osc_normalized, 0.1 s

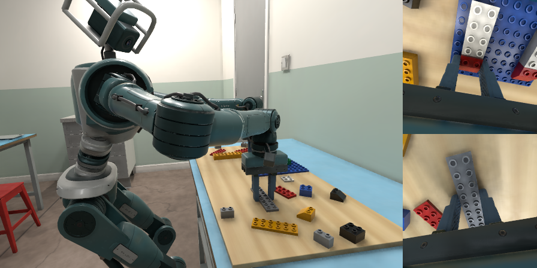R 401 -352 24, 0 0 -100, -98 20 0, 31. L 519 -89 41, 0 0 -100, -16 -99 0, 31. Base. Camera 80 -852 325, 28 94 -21, 95 -30 -5

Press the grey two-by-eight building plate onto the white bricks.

[0.000, 0.000, 0.000, 0.000, 0.000, 0.000, 0.98, -0.001, 0.011, 0.003, 0.000, 0.000, 0.000, 0.98, 0.000, 0.000, 0.000]
